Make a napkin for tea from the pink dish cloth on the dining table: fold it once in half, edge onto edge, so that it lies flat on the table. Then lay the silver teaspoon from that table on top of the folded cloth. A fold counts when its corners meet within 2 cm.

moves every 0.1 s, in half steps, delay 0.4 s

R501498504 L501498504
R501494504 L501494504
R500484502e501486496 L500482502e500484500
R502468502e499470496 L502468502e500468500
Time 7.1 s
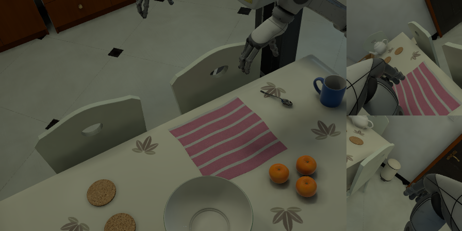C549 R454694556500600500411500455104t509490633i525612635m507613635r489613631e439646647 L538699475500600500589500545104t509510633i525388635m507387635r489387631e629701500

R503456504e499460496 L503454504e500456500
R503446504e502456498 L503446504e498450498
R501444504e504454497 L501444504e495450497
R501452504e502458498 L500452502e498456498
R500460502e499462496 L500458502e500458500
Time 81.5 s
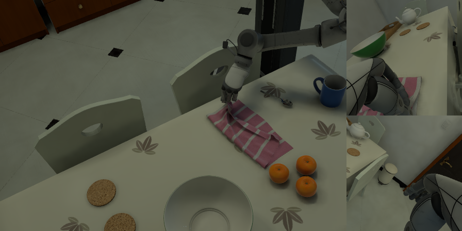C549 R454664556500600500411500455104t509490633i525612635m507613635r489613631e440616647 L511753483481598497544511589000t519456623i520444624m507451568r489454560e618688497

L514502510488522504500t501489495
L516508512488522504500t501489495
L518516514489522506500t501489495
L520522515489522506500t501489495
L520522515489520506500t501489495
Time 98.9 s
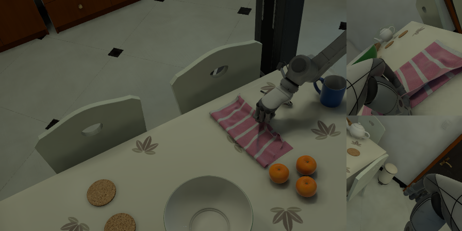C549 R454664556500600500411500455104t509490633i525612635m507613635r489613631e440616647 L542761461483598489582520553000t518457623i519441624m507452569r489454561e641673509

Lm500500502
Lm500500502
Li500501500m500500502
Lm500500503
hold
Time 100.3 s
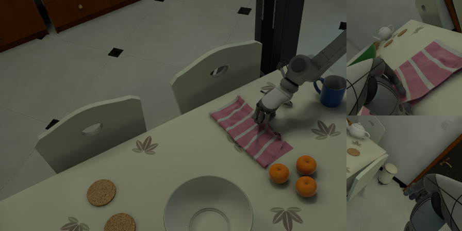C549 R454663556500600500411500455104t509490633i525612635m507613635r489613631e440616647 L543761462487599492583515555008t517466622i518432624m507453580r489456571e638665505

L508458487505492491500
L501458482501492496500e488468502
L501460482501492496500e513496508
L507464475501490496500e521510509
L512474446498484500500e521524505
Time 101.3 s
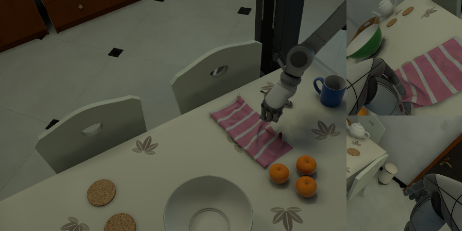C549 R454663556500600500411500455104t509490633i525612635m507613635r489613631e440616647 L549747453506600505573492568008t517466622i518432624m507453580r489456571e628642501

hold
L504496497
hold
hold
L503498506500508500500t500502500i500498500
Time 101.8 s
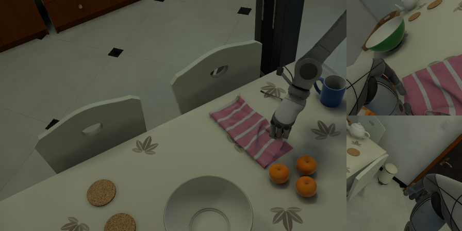C549 R454664556500600500411500455104t509490633i525612635m507613635r489613631e440616647 L551747435501600501562499578008t517466622i518432624m507453580r489456571e626647499

L503500510500516500500
L506502511500522498500
L508502513502528498500
L508504513502530498500
L508504513502528498500
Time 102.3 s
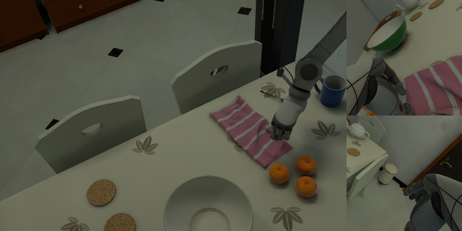C549 R454663556500600500411500455104t509490633i525612635m507613635r489613631e440616647 L551747434501600501565499576009t517467622i518431624m507453581r489456571e626647499

L506502513502524498500
L507496509500518500500
L507494505500514500500
Re499504496 L508498511502514498500e491502495
L506500515502520498500e507516493
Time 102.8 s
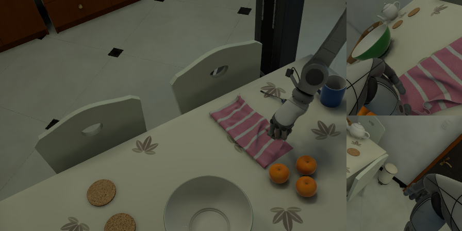C549 R454664556500600500411500455104t509490633i525612635m507613635r489613631e440616647 L552749437503600501580497559010t517468622i518431624m507453581r489456571e619640497

L506512525502530498500
L512528529505534495500
L513516518503530495500
L512516514504526497500
L508522513502520500500
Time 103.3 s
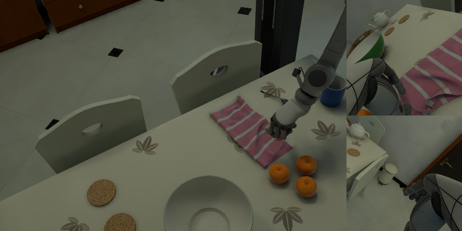C549 R454663556500600500411500455104t509490633i525612635m507613635r489613631e439616647 L553748437504600500590496544010t517468622i518430624m507453581r489456571e616639495

L505534509502510500500
L503540506
L501534504
L501522504
L501508504
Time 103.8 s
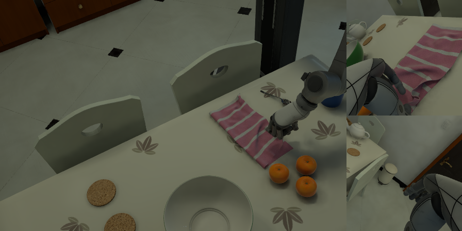C549 R454664556500600500411500455104t509490633i525612635m507613635r489613631e439616647 L555754440507600501597493522010t517468622i518430624m507453581r489456571e616644494

hold
hold
L502498502
Lt501498500i500503500
Lt501495500i500506500
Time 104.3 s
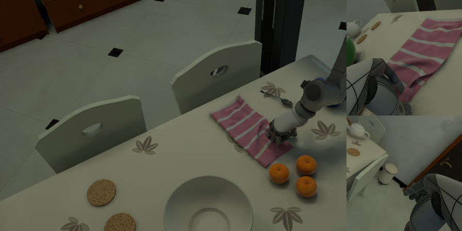C549 R454664556500600500411500455104t509490633i525612635m507613635r489613631e439616647 L555762441507600502598493521010t517468622i518431624m507453581r489456571e617652493

Lt501495500
Lt501495500i501506500
Lt501495500i501506500
Lt501495500i501506500
Lt501495500i501506499
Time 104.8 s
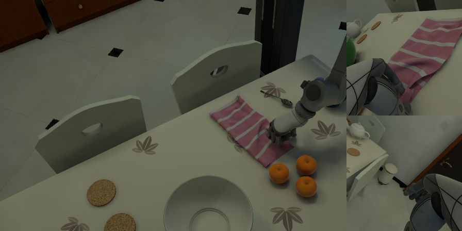C549 R454664556500600500411500455104t509490633i525612635m507613635r489613631e439616647 L555762441507600502598493521005t517465622i518434624m507453581r489456571e617652493

Lt501495500i501506499
Lt501495500i501505499
Lt501494500i500506499
Lt501496499i500504498
Lt501493497i501508496m500500498r500500498
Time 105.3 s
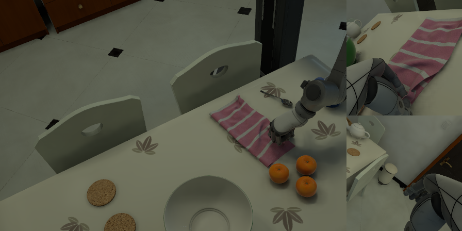C549 R454664556500600500411500455104t509490633i525612635m507613635r489613631e439616647 L555762441507600502598493521000t518458623i520442624m507453581r489456571e617652493

Lt501490496i502510494m500500496r500500497
Lt501490496r500500497
Lt501490496m500500497r500500497
Lt501490496m500500497r500500497
Lt501490496m500500497r500500497
Lt501490497m500500497r500500497
Lm500500497r500499497
Lt501490496m500500497r500499497
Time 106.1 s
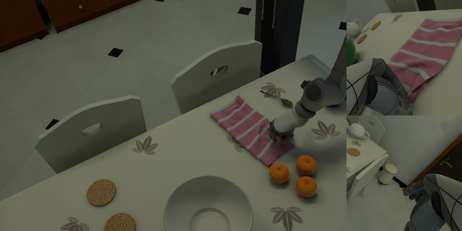C549 R454664556500600500411500455104t509490633i525612635m507613635r489613631e439616647 L555762441507600502598493521000t518457623i519443625m507453576r489456567e617652493

L502494502498504500500t501490496m500500497r500499497
L504492497500510500500t501490496m500500497
L505488493502514500500t501490496m500499497r500499498
L507486491502516498500t501490496r499498499
L507486491500518498500t501490496
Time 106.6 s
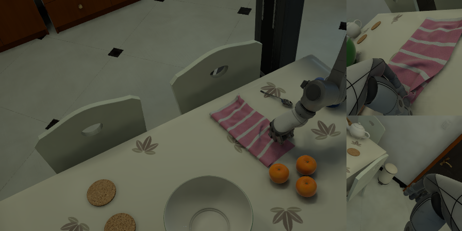C549 R454664556500600500411500455104t509490633i525612635m507613635r489613631e439616647 L555762441507600502598493520000t518457623i519443625m507452571r489455562e617652493

L505486491500520498500t501490496
L505488491502520500500t501490496
L505494491502520500500t501490496
L507500489502520498500t501490496
L506504487502518498500
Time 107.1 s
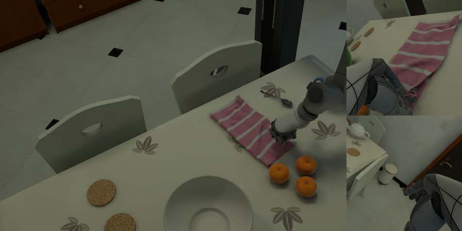C549 R454664556500600500411500455104t509490633i525612635m507613635r489613631e439616647 L556759438508600501599492506000t518457623i519443625m507451568r489453560e615653492

L506508487502518500500
L506508487502520500500t501490497
L505506489502518498500
L503504492502514498500t501490496
L504502497502510498500t501491496
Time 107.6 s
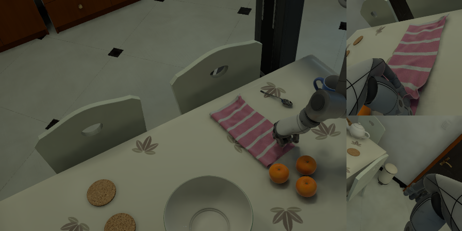C549 R454664556500600500411500455104t509490633i525612635m507613635r489613631e439616647 L558760434509600501598491485000t518457623i519443625m507451568r488453560e612662490

Lt501491496
L500498502t501491496
hold
hold
hold
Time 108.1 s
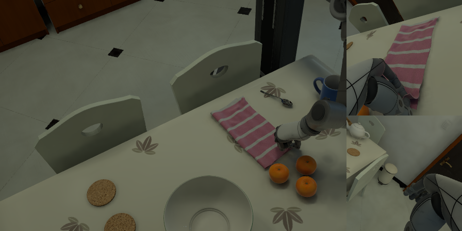C549 R454664556500600500411500455104t509490633i525612635m507613635r489613631e439616647 L559762431511599502596490473000t518457623i519443625m507451568r488453560e607668489

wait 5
Lt501491497
Lt500494497i501506496m500500502r501501502
Lt500502499i500497498m500503505r501503507
Lt499508499i499491499m499501510r500502506
Lt499509500i499490500m500501506r500502508
Lt499508500m500500503
Lt500503500m500500502r500501504
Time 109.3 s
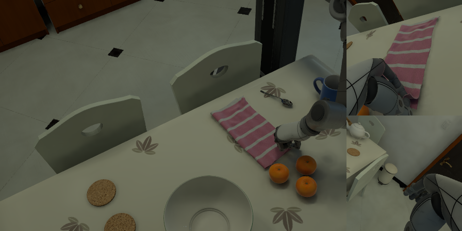C549 R454664556500600500411500455104t509490633i525612635m507613635r489613631e439616647 L559762431511599502596490474000t518457623i519443625m507452569r489454561e607668489

hold
Lm500500502
Lm500500502
hold
hold
Lm500499501
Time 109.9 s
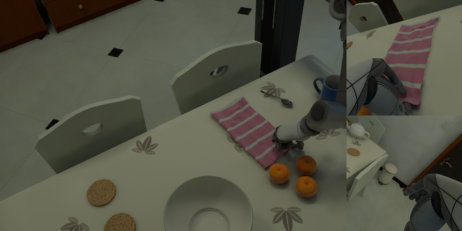C549 R454664556500600500411500455104t509490633i525612635m507613635r489613631e439616647 L559762431511599502596490474008t517466622i518432624m507454578r489457571e607668489

Le505524505
Le511540508
Le509542509
Le508544511
Le506546511
Le501546510
Le497546508
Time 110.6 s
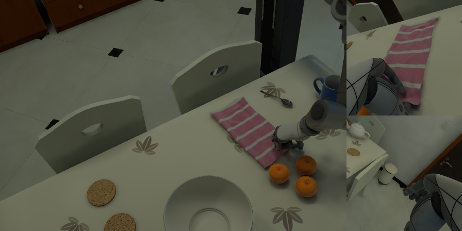C549 R454664556500600500411500455104t509490633i525612635m507613635r489613631e439616647 L559762431511599501596490474008t517466622i518432624m507453580r489457571e609672490

Le495544509
Le493544509
Le489548510
Le487546510
Le485542508
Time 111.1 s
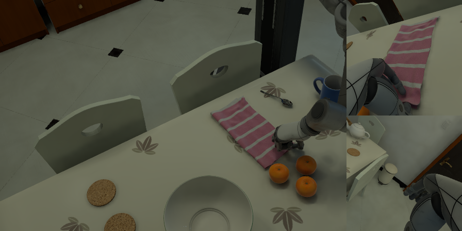C549 R454664556500600500411500455104t509490633i525612635m507613635r489613631e439616647 L559762431511599501596490474008t517466622i518432624m507453580r489457571e612682492

Le481542509
L500496502e477542509
Le477538509
L501498504500500500500e477536507
Le473538508
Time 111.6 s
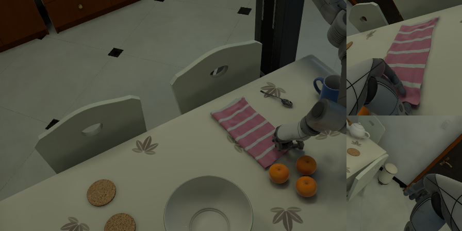C549 R454664556500600500411500455104t509490633i525612635m507613635r489613631e439616647 L559762431511599501596490474008t517466622i518432624m507453580r489457571e611693495

Le469538508
Le467534507
L498496502e462530505
Le460528506
L502496502e464522503
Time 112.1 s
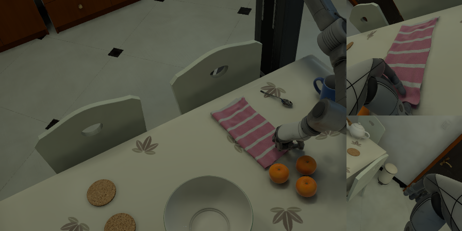C549 R454664556500600500411500455104t509490633i525612635m507613635r489613631e439616647 L559762431510599502596491474008t517466622i518432624m507453580r489457571e607704498

L520496495e482504499
L529490490498498498500
L520472495498486500500
L500454502498474502500
L489444506499466504500
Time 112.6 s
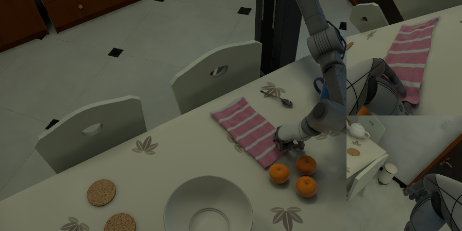C549 R454664556500600500411500455104t509490633i525612635m507613635r489613631e439616647 L561762431510599502596491474008t517466622i518432624m507453580r489457571e599713501

L485444508497464505500
L485454508497464505500e507524519
L487470510499464504500e501526520
L485482510499464504500e501528522
L486486512498464502500e501528524
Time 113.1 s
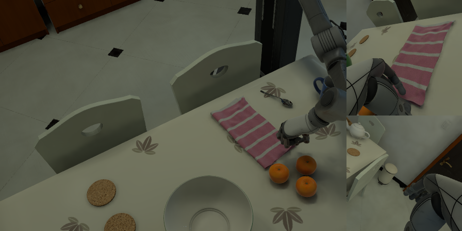C549 R454663556500600500411500455104t509490633i525612635m507613635r489613631e439616647 L561752430508600502600492495008t517466622i518432624m507453580r489457571e603714503

L486488514498464502500
L484488514498464502500
L484488514496464503500
L486488514497464505500
L486490512499464504500e489528522
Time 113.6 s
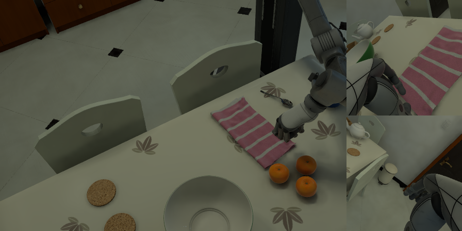C549 R454664556500600500411500455104t509490633i525612635m507613635r489613631e439616647 L557746432505600502596495529008t517466622i518432624m507453580r489457571e605722510

L486490512498464502500e475530520
L486490512498468502500e476526518
L488490512498472502500e484518512
L493492509498478500500
L495492507498486500500
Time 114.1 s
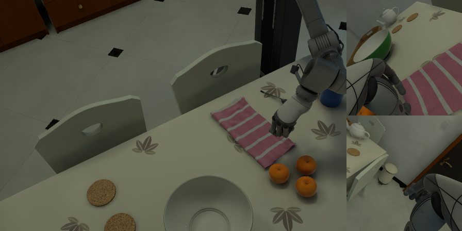C549 R454664556500600500411500455104t509490633i525612635m507613635r489613631e439616647 L553744435501600501580498560008t517466622i518432624m507453580r489457571e605729516

hold
L498498502500498500500
hold
hold
hold
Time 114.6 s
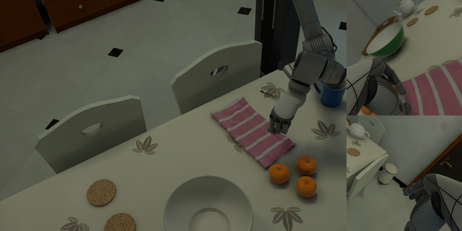C549 R454663556500600500411500455104t509490633i525612635m507613635r489613631e440616647 L550742437500600500566500575008t517466622i518432624m507453580r489457571e601734520

L499496504498502502500
L489492506497508505500
L475488508491514507500e500500502
L461482512488518512500e505500503
L450476517484524516500e505502505
L441470523481528523500e505504507
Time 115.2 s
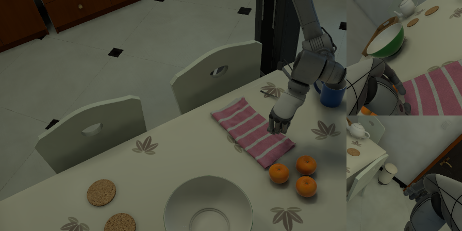C549 R454664556500600500411500455104t509490633i525612635m507613635r489613631e440616647 L549742437499600499567501575008t517466622i518432624m507453580r489457571e601734520

L431462528478532527500e505506509
L426452535477534534500e506508511
L425444541475534540500e506508513
L426434547474530546500e508510517
L432424550475526550500e508510517
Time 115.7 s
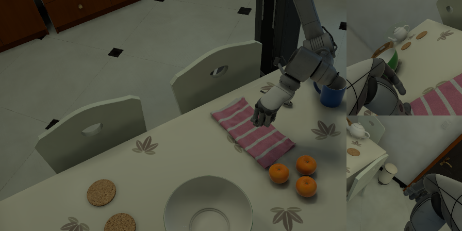C549 R454664556500600500411500455104t509490633i525612635m507613635r489613631e440616647 L535736440484598487579521557008t517466622i518432624m507453580r489457571e602735522

L442418549480522555500e509510519
L455416541484514559500e507512521
L472418530490506560500e507514523
L488428518498498559500e508514525
L504444499508488555500e508514527
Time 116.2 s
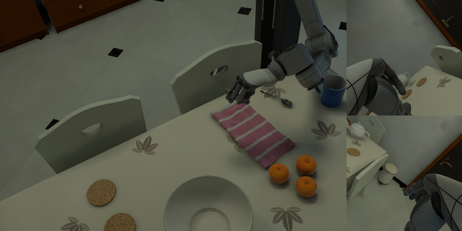C549 R454664556500600500411500455104t509490633i525612635m507613635r489613631e440616647 L514718451444579476575561526008t517466622i518432624m507453580r489457571e605736525

L514464482517480550500e508514527
L518488467526474541500e507512521
L514512458533472530500e508506513
L504528457536474515500e510494499
L485542466538478499500e513480480
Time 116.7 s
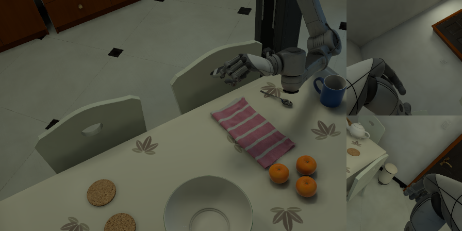C549 R454663556500600500411500455104t509490633i525612635m507613635r489613631e440616647 L508699455413541472534590525008t517466622i518432624m507453580r489457571e610738531

L465542481534486485500e514464460
L446544502532496469500e515446437
L436542521526504458500e515426421
L441548541521510447500e514412417
L457552553518514441500e511406422
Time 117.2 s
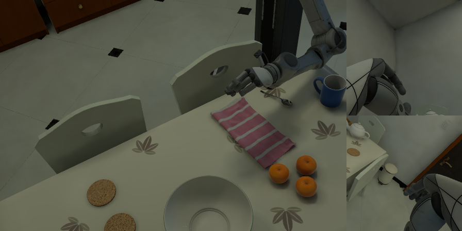C549 R454664556500600500411500455104t509490633i525612635m507613635r489613631e440616647 L508705444414538466513581557008t517466622i518432624m507453580r489457571e614736531

L478560558516516439500e508404428
L498564559511518438500e505406437
L516564558510518440500e502410445
L530558554510516444500e500418456
L537550547509514448500e497426462
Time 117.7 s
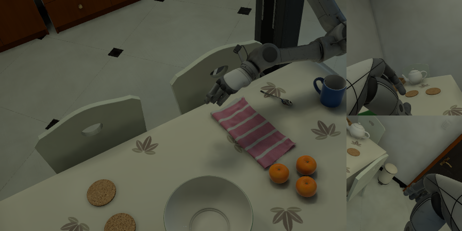C549 R454664556500600500411500455104t509490633i525612635m507613635r489613631e440616647 L495721453438576483547554570008t517466622i518432624m507453580r489457571e618718513

L540538539508514456500e494436471
L539530533507512465500
L532520524504508473500
L523512517503504481500
L511504508503502490500
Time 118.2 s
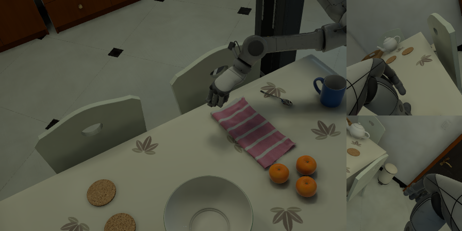C549 R454664556500600500411500455104t509490633i525612635m507613635r489613631e440616647 L503739467482598496575516564008t517466622i518432624m507453580r489457571e619697501

hold
hold
hold
hold
L499516506
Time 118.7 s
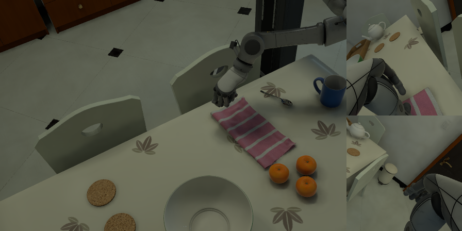C549 R454664556500600500411500455104t509490633i525612635m507613635r489613631e440616647 L510743472500600500580500560008t517466622i518432624m507453580r489457571e619688497

L495538511498502500500
L494552513
L494556513
L497550510
L499540506
L501530504
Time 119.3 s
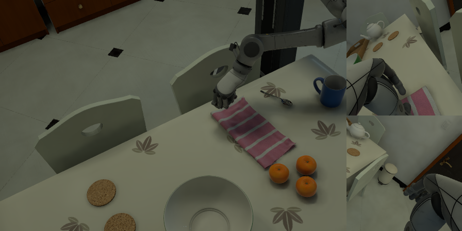C549 R454663556500600500411500455104t509490633i525612635m507613635r489613631e440616647 L509748472500600500580500560008t517466622i518432624m507453580r489457571e618691498

L501520504
L496508501
L491500495
L489498493
L489498493
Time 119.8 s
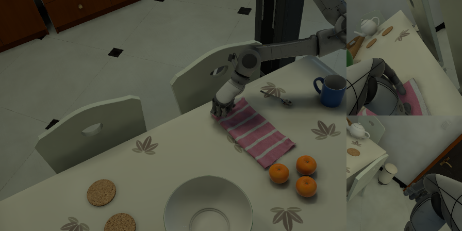C549 R454663556500600500411500455104t509490633i525612635m507613635r489613631e440616647 L508760474500600500580500559008t517466622i518432624m507453580r489457571e616701501

L489498495
L489496495
L489496495
L491498495
hold
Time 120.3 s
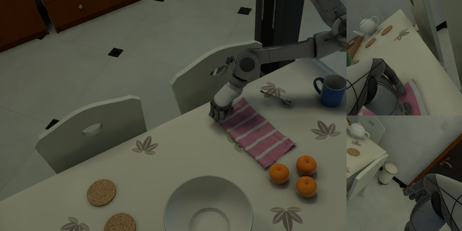C549 R454664556500600500411500455104t509490633i525612635m507613635r489613631e440616647 L506762472500600500580500559008t517466622i518432624m507453580r489457571e614703501

hold
L500496502
hold
hold
hold
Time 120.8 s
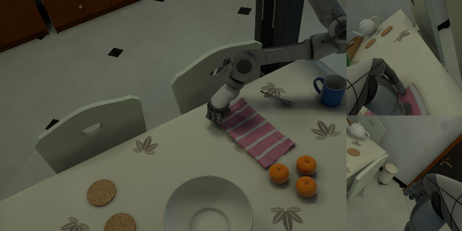C549 R454664556500600500411500455104t509490633i525612635m507613635r489613631e440616647 L503762471500600500580500559008t517466622i518432624m507453580r489457571e611704500

L500476502t499504500i499497499
L503454504t499506500i499495499
L510448511500508500500
L519456518500518500500
L526474525500526502500
L533494530500532500500
L535502531500534500500
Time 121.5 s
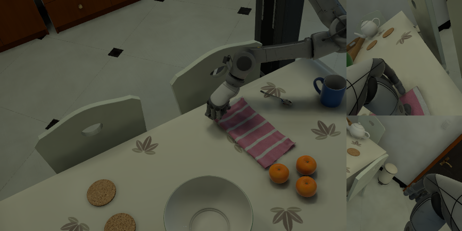C549 R454664556500600500411500455104t509490633i525612635m507613635r489613631e440616647 L503757471500600500580500560012t516469622i518429623m507453580r489457571e612701499

L535502529502534500500
L535502531502534500500
L535502531500534500500
L535502529500534500500
L535502531502534500500
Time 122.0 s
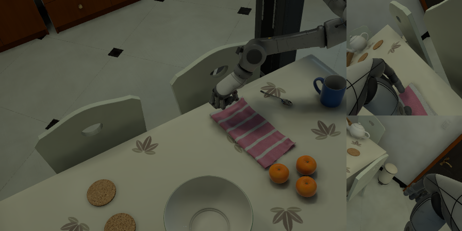C549 R454663556500600500411500455104t509490633i525612635m507613635r489613631e440616647 L510752477500600499592501538016t516472622i518427623m507453580r489457571e621687498

L535502531502534500500
L535502529502534500500
L532502528502530500500
L530502526500526498500
L523500521500522498500
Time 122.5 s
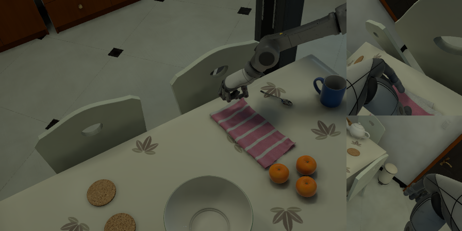C549 R454663556500600500411500455104t509490633i525612635m507613635r489613631e439616647 L519753485499600499600501507016t516472622i518427623m507453580r489457571e625669497

L518498516502516500500
hold
L503498506500502500500
hold
hold
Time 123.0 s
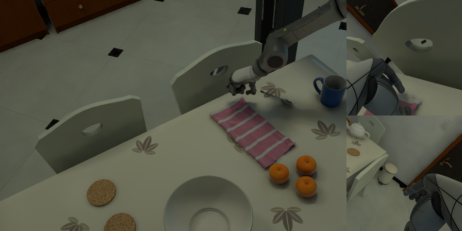C549 R454664556500600500411500455104t509490633i525612635m507613635r489613631e439616647 L527754492499600500598501479016t516472622i518427623m507453580r489457571e618647495

L500512502
L498524500
L498528498
L498524498
L500520500
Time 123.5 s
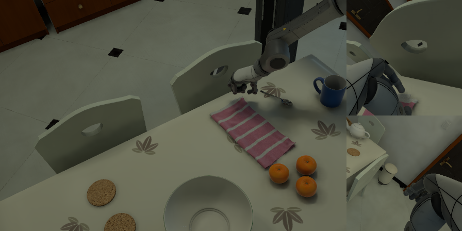C549 R454663556500600500411500455104t509490633i525612635m507613635r489613631e440616647 L528754492499600500597501477016t516472622i518427623m507453580r489457571e618647495

L500514502
hold
L500500502
hold
hold
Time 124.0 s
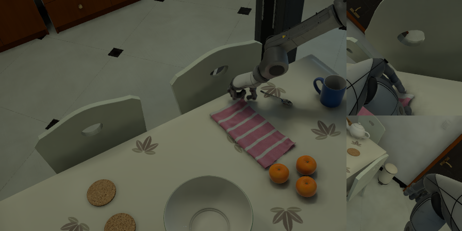C549 R454664556500600500411500455104t509490633i525612635m507613635r489613631e440616647 L527761491499600500597501477016t516472622i518427623m507453580r489457571e620657494

Lt500498500i500501500
Lt501495500i501504500
hold
Lt501495500i501504500
Lt501495500i500504500
Li500504500
Lt501495500i500504500
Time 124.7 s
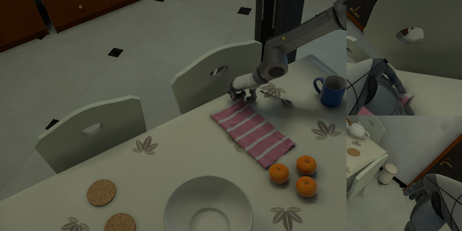C549 R454664556500600500411500455104t509490633i525612635m507613635r489613631e439616647 L527762491499600500597501477014t516470622i518428623m507453580r489457571e621659494

Lt500496500i500504500
Lt501496500i501504500
Lt501496500i501504500
Lt501496500i501504500
Lt501496500i500504500
